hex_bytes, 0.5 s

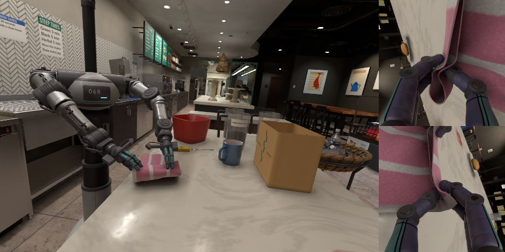R -133 244 471, 88 30 -38, 10 -88 -45, 0, tips 0 -5 97, 8 3 98, -8 3 98. L -42 246 493, 25 47 -85, -10 88 46, 0, tips 0 5 97, 8 -3 97, -8 -3 98. Camera 1176, 2 22 97, 100 -8 0

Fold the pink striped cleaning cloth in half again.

7FF84C802800800800F068007E080080081A7FF8008237F57FC7AF7FE800800800F388008157FE8007E57FD8007DB7FD
